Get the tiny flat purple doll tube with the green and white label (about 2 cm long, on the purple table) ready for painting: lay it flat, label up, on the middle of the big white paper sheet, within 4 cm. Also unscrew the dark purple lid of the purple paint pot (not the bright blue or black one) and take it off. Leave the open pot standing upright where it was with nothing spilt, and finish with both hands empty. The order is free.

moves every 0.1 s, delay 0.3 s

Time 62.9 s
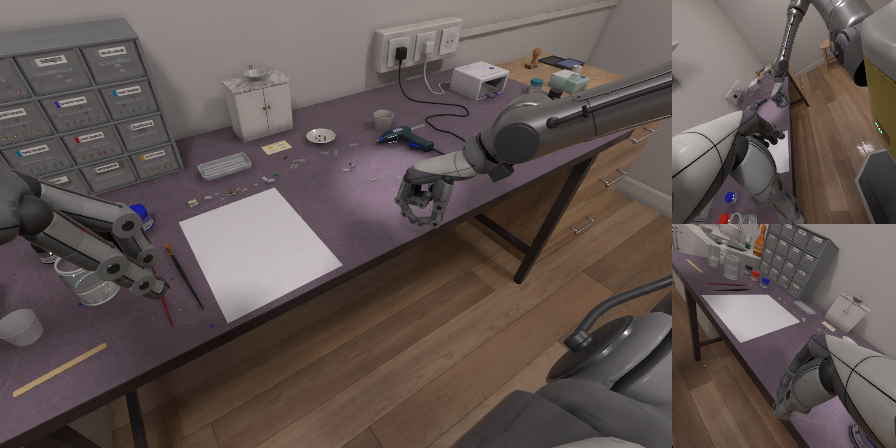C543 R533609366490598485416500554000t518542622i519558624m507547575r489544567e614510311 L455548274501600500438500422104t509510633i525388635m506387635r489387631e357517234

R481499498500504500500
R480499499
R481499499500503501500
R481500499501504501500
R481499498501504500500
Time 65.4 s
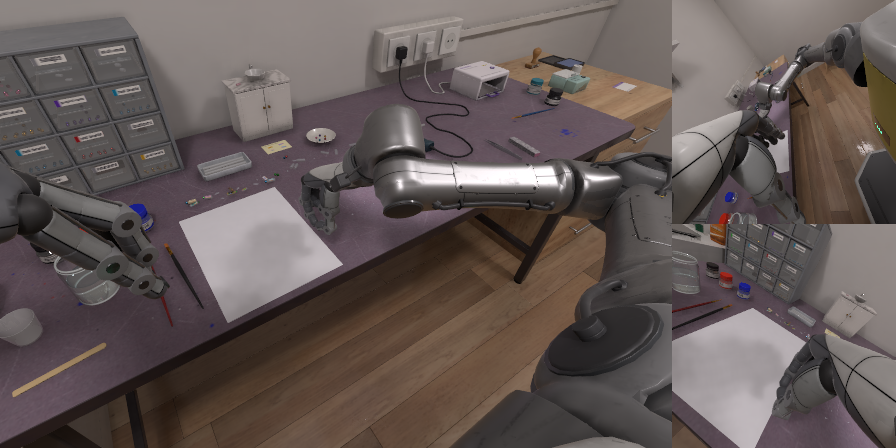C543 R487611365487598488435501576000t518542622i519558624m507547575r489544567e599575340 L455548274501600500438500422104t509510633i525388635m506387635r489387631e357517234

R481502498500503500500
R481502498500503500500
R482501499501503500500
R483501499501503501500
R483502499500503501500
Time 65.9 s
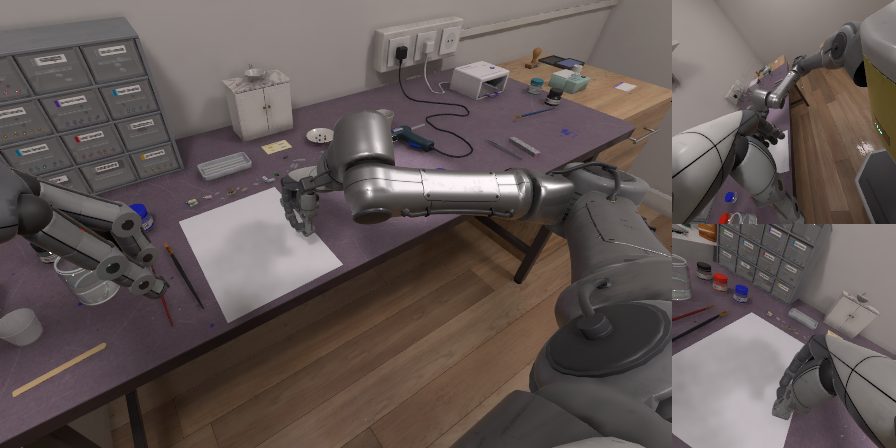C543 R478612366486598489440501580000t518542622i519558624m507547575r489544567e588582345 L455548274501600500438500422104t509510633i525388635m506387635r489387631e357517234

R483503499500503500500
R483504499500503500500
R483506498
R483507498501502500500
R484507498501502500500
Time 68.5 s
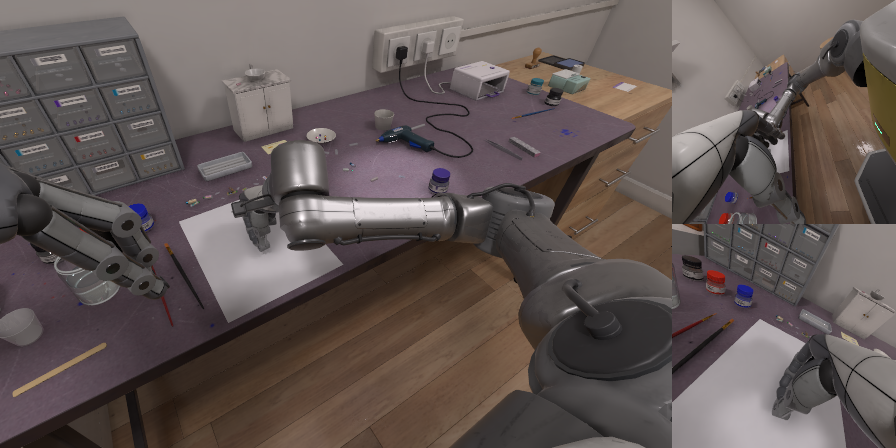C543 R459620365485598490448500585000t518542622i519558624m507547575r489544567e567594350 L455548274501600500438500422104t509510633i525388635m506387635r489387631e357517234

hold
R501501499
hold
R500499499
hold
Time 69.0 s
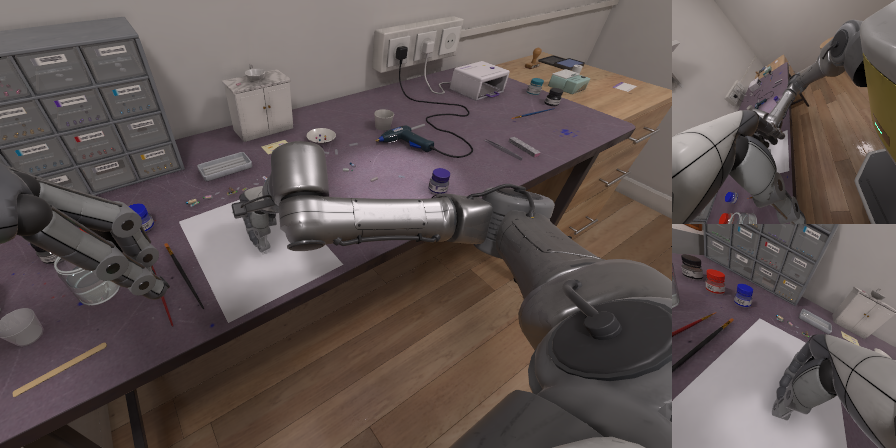C543 R458621366485598490448500585000t518542622i519558624m507547575r489544567e567595349 L455548274501600500438500422104t509510633i525388635m506387635r489387631e357517234

hold
hold
hold
hold
Rm500500499
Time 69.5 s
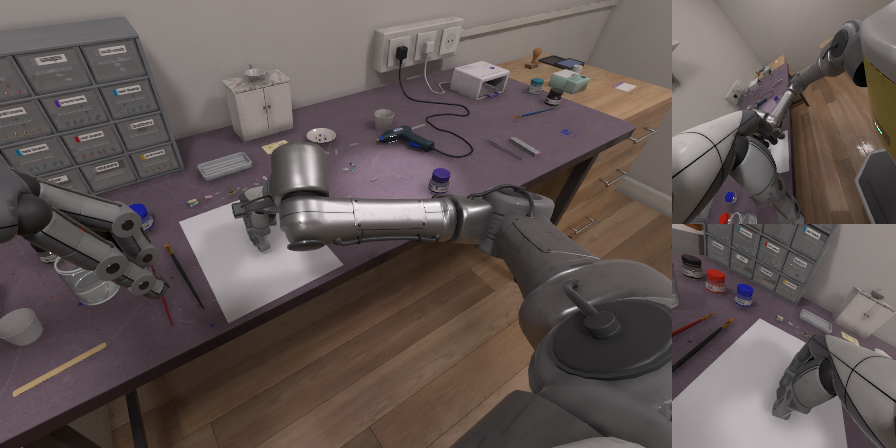C543 R459621365485598490448500585000t518542622i519558624m507547575r489544567e567595349 L455548274501600500438500422104t509510633i525388635m506387635r489387631e357517234

Rt500501500i500499500
R501499499t500499500i500501500m500500501
Rm500500501
Rt500499500
Rt500497500i500503500m500500501r500500501
Rt499494500i499507500m500500502r500499503
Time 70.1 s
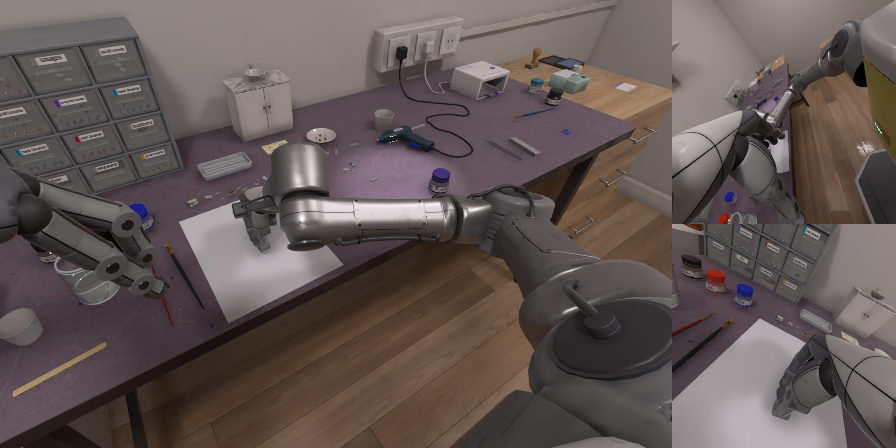C543 R459621365485598490448500585000t518542622i519559624m507547575r489544567e567595349 L455548274501600500438500422104t509510633i525388635m506387635r489387631e357517234

Rt499491500i499509500
Rt499494500i499507500m499500502r500499503
Rm499500502r500500502
Rt500499500m500500502
hold
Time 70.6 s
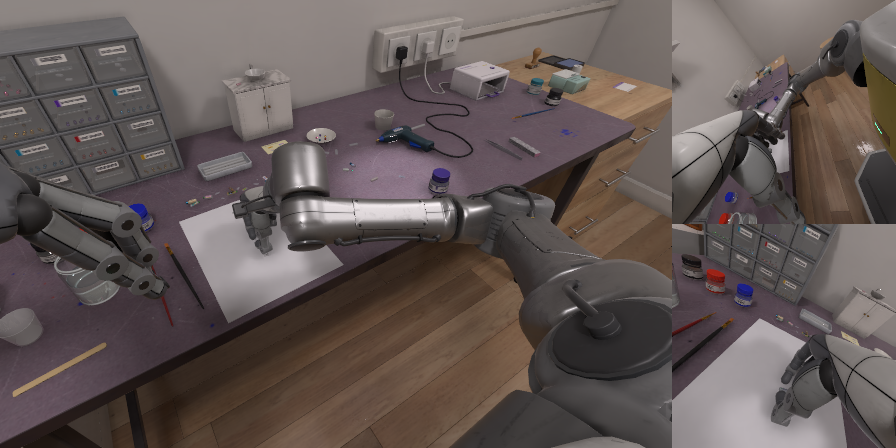C543 R459621365485598490448500585006t517535622i519567624m507547578r489543570e567595349 L455548274501600500438500422104t509510633i525388635m506387635r489387631e357517234

Rm500500501
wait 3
R500499499
R500498499
R500497499
R500495499
R500494499
R500492499
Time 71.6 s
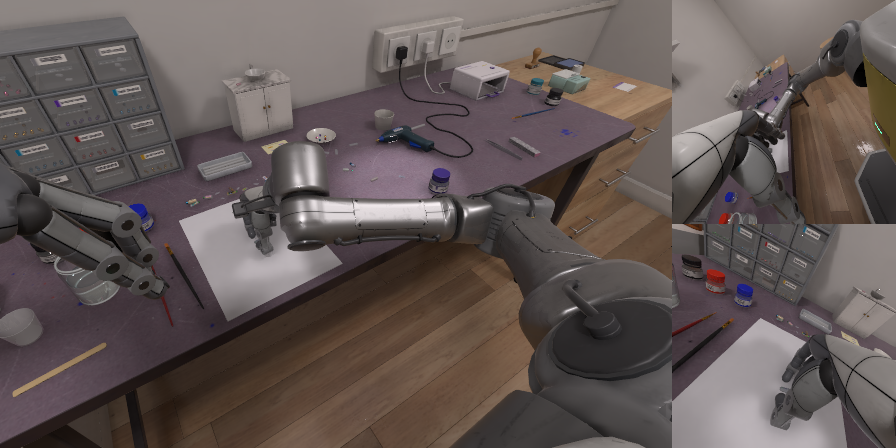C543 R459621365485598490448500585009t517533622i518569624m507547580r489543571e567595349 L455548274501600500438500422104t509510633i525388635m506387635r489387631e357517234

R500490500
R501488500
R501486499
R501489498
R500494499
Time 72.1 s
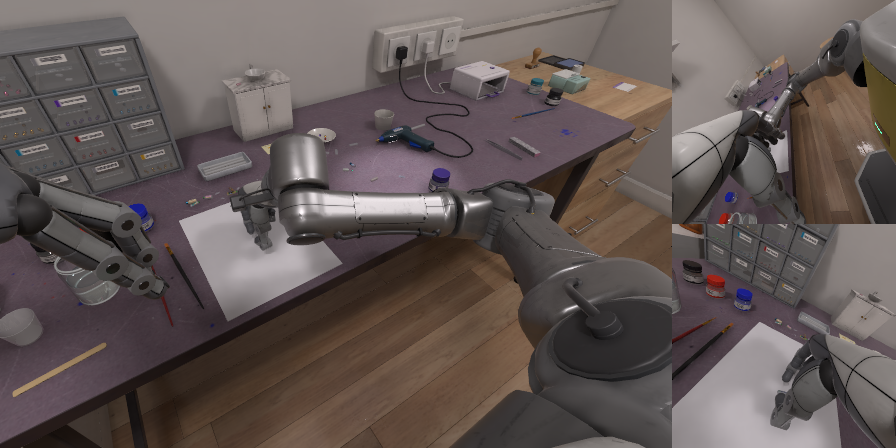C543 R459617365485598490448500585009t517533622i518569624m507547580r489543571e566593350 L455548274501600500438500422104t509510633i525388635m506387635r489387631e357517234

hold
hold
R502498500500499500500
R505497502500498500500
R508495504500497500500
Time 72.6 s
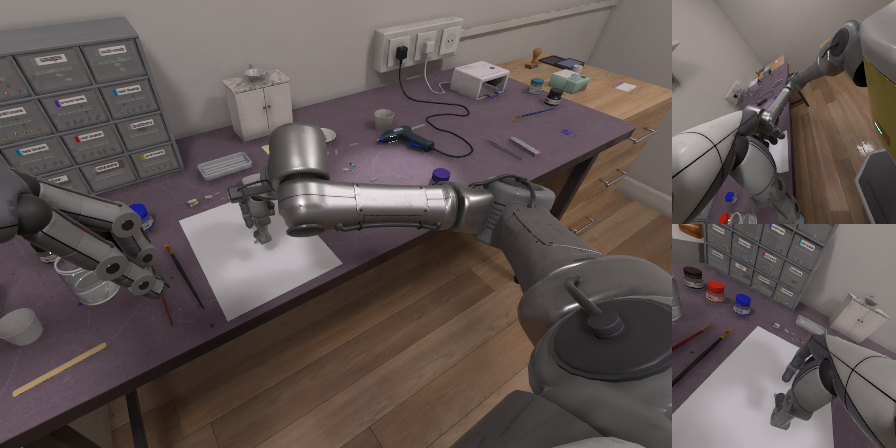C543 R459614365485598490448500585009t517533622i518569624m507547580r489543571e566591351 L455548274501600500438500422104t509510633i525388635m506387635r489387631e357517234

R511494506500496501500
R514493508500495500500
R516493509500494500500
R515493509500494500500
R513494508500495500500
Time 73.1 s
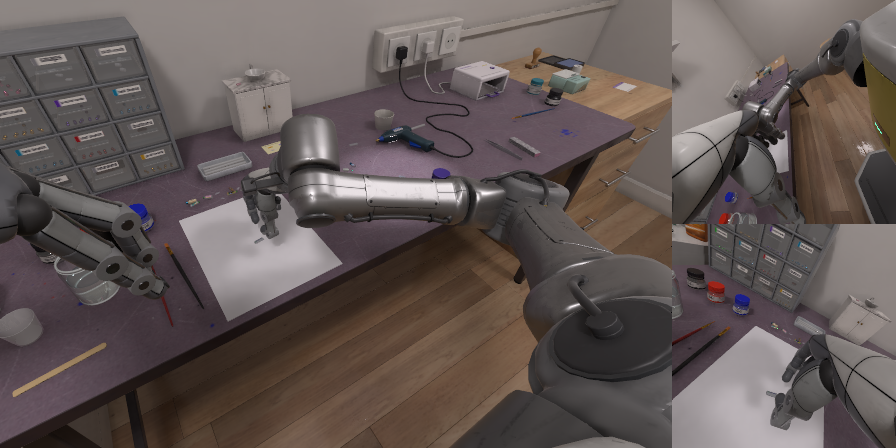C543 R462612367485598490444500583009t517533622i518569624m507547580r489543571e570589351 L455548274501600500438500422104t509510633i525388635m506387635r489387631e357517234

R510495506500497500500
R507496503500498500500
hold
R501498500
hold
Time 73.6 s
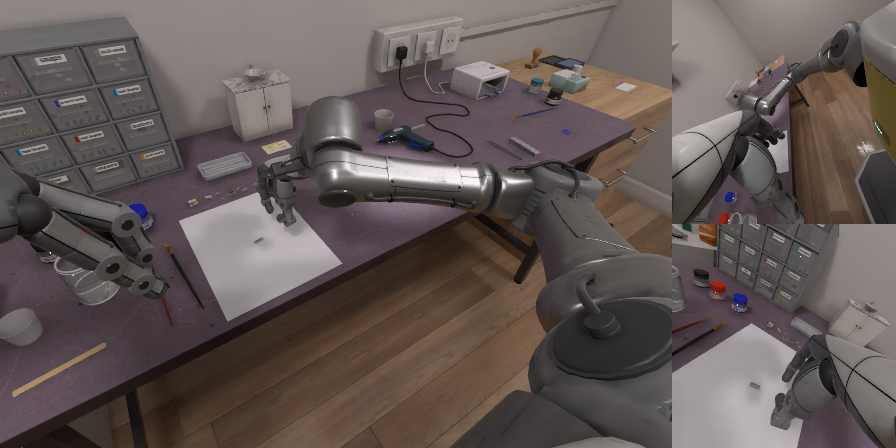C543 R469610372486598488437500578009t517533622i518569624m507547580r489543571e578584350 L455548274501600500438500422104t509510633i525388635m506387635r489387631e357517234

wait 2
Li499500500m500507500r500502500
Li496500500m499528494r499521500
Li493500500m499554474r499555485
Li493500500m500555451r500563458
Lr501544444
Lr502516457
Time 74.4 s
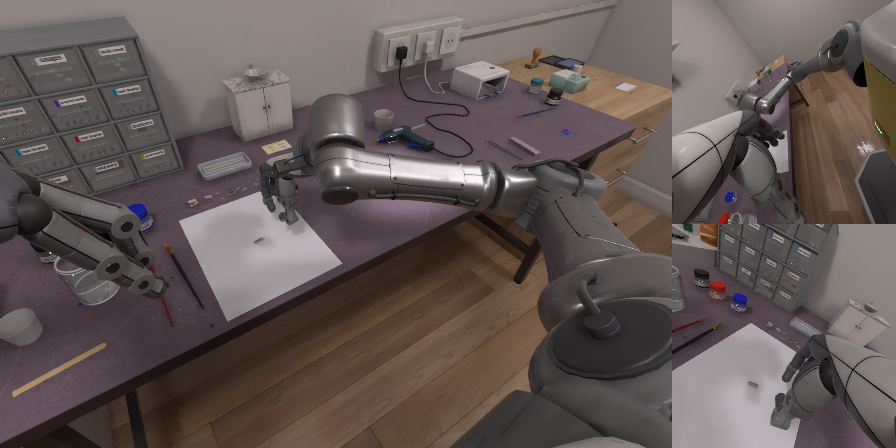C543 R469609372486598488437501577009t517533622i518569624m507547580r489543571e579583350 L455548274501600500438500422101t509510633i523387635m506398634r488393632e357517234

Lm501502492
Lm501500494r501500494
hold
Rt500498502i499503503m500500502 Lm500500497
Rt498490509i499514510m499500515
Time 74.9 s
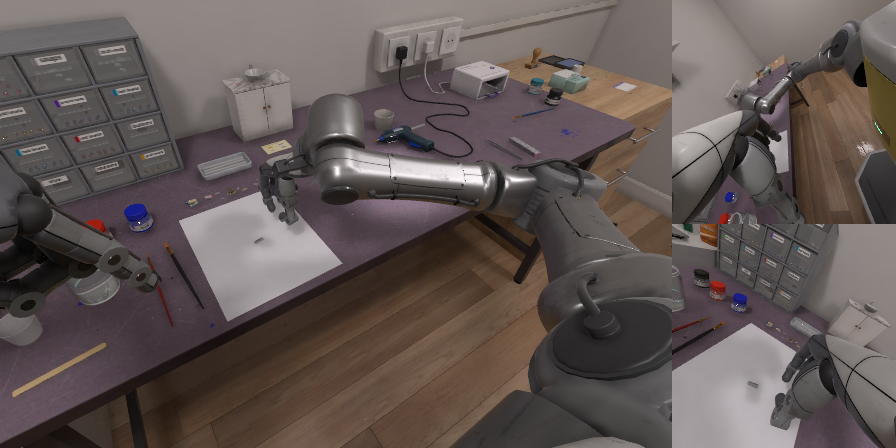C543 R469609372486598488437501577009t517533622i518569624m507547580r489543571e579583350 L455548274501600500438500422074t509510633i517388634m506453585r489457573e357517234

Rt495474513i501528513m498516539
Rt493465509i506533508m498550550
Rt495469502i506524501m499562537
Ri506514498m502543515
Rt499491498i503507498m502524501
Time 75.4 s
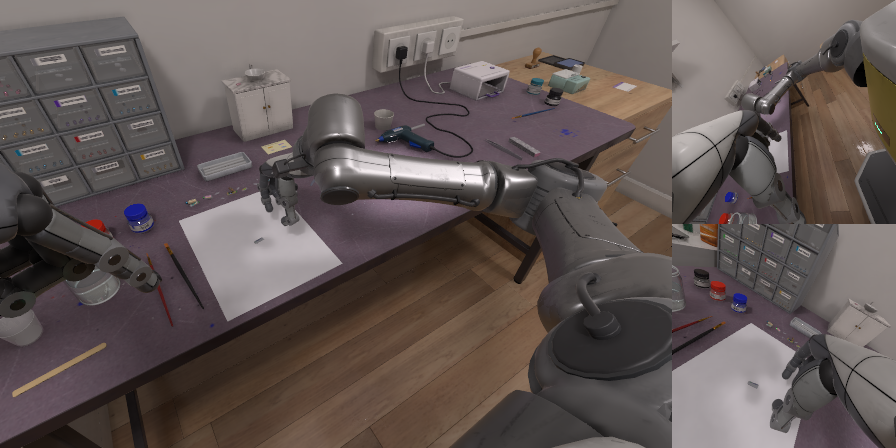C543 R469609372486598488437501577028t514522631i517585634m506547598r489543571e579583350 L455548274501600500438500422074t509510633i517388634m507453580r490457572e357517234

Ri502504499m502509500
hold
hold
hold
hold
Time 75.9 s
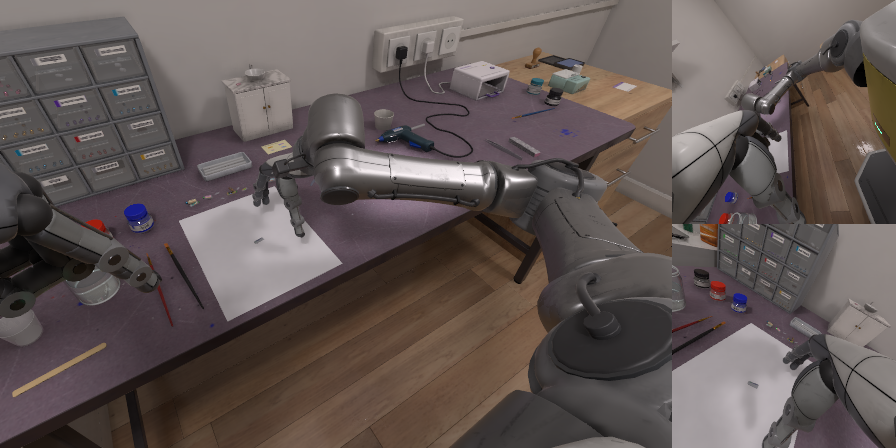C543 R469609372486598488437501577104t509490633i525612635m506611635r489543571e579583350 L455548274501600500438500422074t509510633i517388634m507453580r490457572e357517234

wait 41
R504497500500500501500t500503501i500496501m500499500 L500500503500498499500t500497500i499505501
R508495501t501507501i500493501m500496500 L499501507500496499500t501494501i500509502
R513491503499500502500t501510501i500490501m500492500 L499501513500494498500t502491501i500512501
R516489505498501503500t502510500i500490500m500490500 L500502517500493498500t502490500i500512500
R521486507497502504500t502509500i500490500m500489500 L499504522500490497500t502489500i500510498
R525485509496502505500t501508500i500497500m500489500 L499506525500488497500t502490498i500510495
R527483509496501505500t501504500i500496500m500495500 L498507527501487496500t502490494i500510491
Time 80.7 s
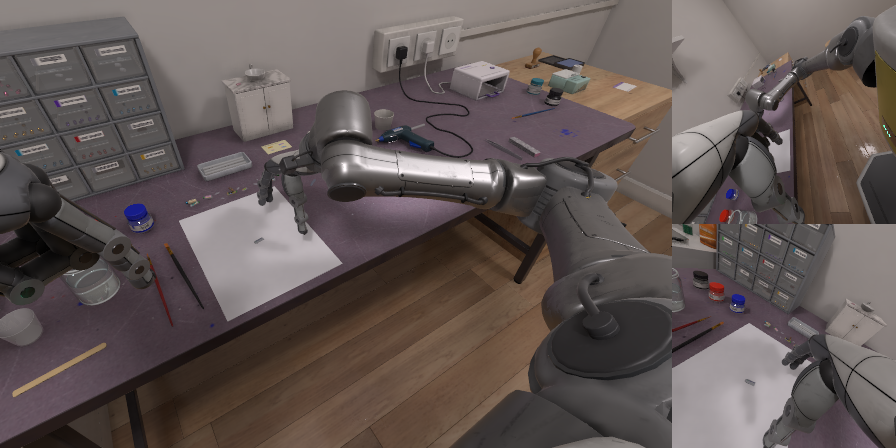C543 R472608373485598488437500577094t510497634i525605636m507609635r489543571e582582349 L455549277503600499442501419063t510504634i516397636m507453580r490457572e357517235

R527483509497501505500t500500499i500501500m499500500 L498508527501487496500t502490491i500510490
R527484509497502505500t500502500i500498500m500499500r500500499 L498509527501487496500t502490490i500509493
R527486509496502504500t500500499i500500499r500500501 L499510527500487496500t502491494i501509497e505500511
R527488509496501504500t500501500i500501500m500499500r500500501e525478485 L499510527500487496500t502491497i501510500
R527489510496501505500t500505500i500499500m500498500r500500499e522479485 L499511526501487497500t501493499i501511500
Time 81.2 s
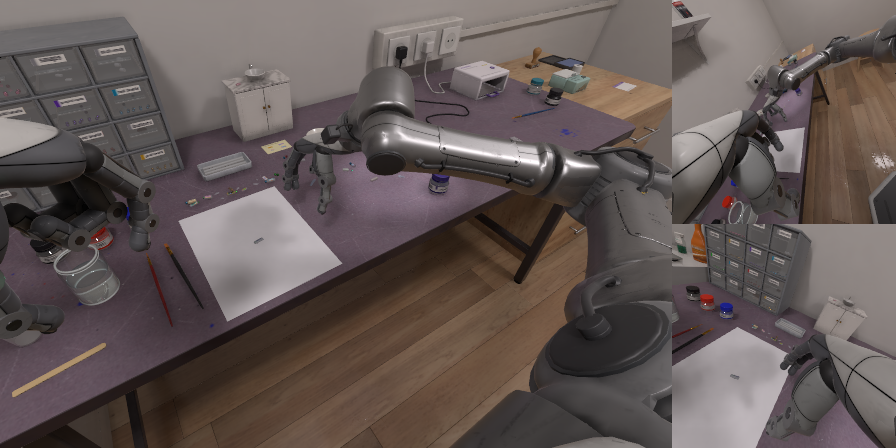C543 R484600377477596483439499579073t511507634i525596636m507596635r489543571e596574343 L454552290509600500460503409036t513487629i516415626m507453580r490457572e359518240

R528490510496502505500t500501500i500498500r500500499 L499512525501487497500i501505500
R527491510496502505500i500497500 L500512525501487496500t501496500i501505500
R527493510497502504500r500500501 L499513525501487496500t501495500
R527496510497502504500 L499514525501487496500i500503500
R528498510497502504500 L500515524501487496500t501495500
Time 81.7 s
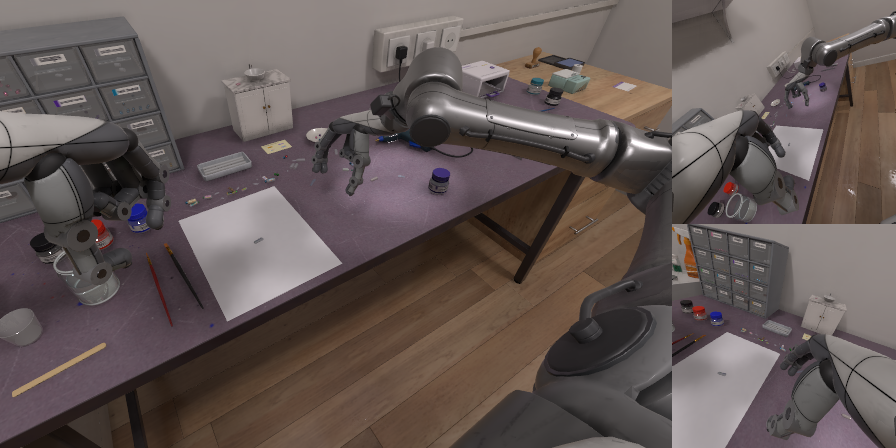C543 R497594382468592477441500581069t512510634i525595635m507594635r489543571e609564334 L454558305515599502481505402017t516475622i518430624m507453580r490457572e362518246

R528499510496501505500 L501515524500487496500t501495500
R529499510496501505500 L501515524500487497500t500499500i500502499
R529499510497502505500 L500516524501487497500t500495498i501507497m500500498r500500498
R530500510497502505500 L500517523501487496500t500499500i500501500m500500501r499500500
R530500510497502505500 L500517522501487496500t500496499i500503499m500500499r500500499
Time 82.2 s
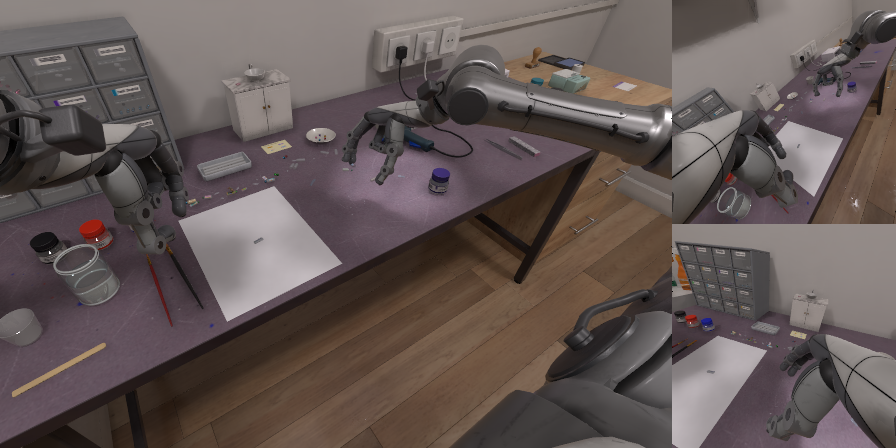C543 R511592388460587473443500582069t512508633i525594636m507594635r489543571e617556326 L454565318522597506504505400009t517468622i518432624m507453580r490457572e365522254

R530501511496502505500 L501518522500487496500t500500501i500497501m500500501r500500501
R529500511496502505500 L502517522500487497500i500498501
R529500511496502505500 L502518523501487497500t500501501
R529500511497502505500 L501517523501487496500
R529501511497501505500 L501518522501487496500
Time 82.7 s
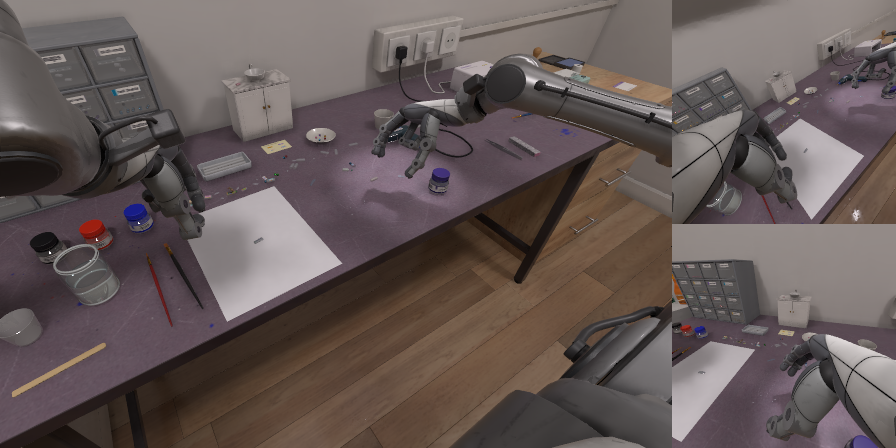C543 R526593394450581469446499584069t512508633i525594636m507594635r489543571e622557319 L455574331527596511527503404004t517464621i519436623m507453579r489457571e370526263

R528501511497501505500 L501519521500487496500
R527501511496502505500 L502519521501487496500
R527500511496502505500 L502520521503488497500
R526500511497502505500 L502522520504489497500
R526501512497501505500 L503524519504490496500
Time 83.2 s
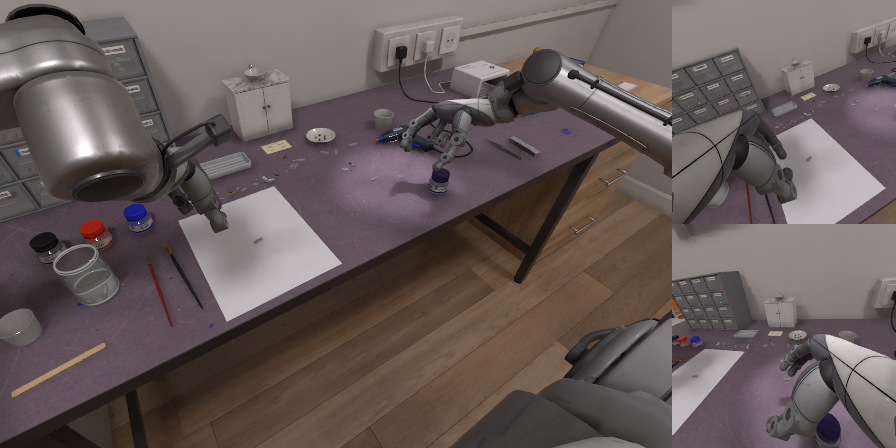C543 R540593400442574466449499586069t512508633i525594636m507594635r489543571e623565316 L456584344530594517548500412006t517465622i519433624m507453580r489457571e376533272

R524504512497501505500 L503526519504490496500
R523508512497502504500e493508507 L503527519504489496500
R522512511497502504500 L504528519504489497500
R522515511497502505500 L504529518504490497500
R519517509498501505500 L503527516504491497500
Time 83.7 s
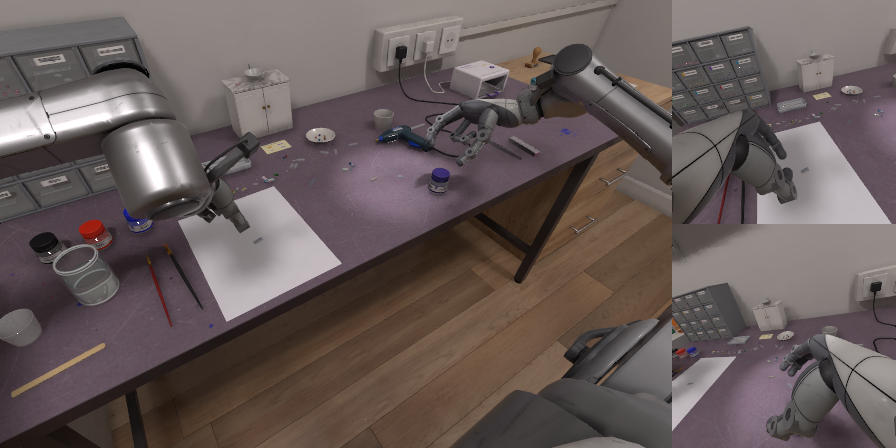C543 R554594406434566464452500588069t512508633i525594636m507594635r489543571e621572318 L457596355532591527564500424006t517465622i519433624m507453580r489457571e382542279

R515516507498501503500 L503522513504492497500
R510512505499501502500 L502516508503494498500
R507508503499501501500 L501511505502496499500
L500506502
R501499499500500500500
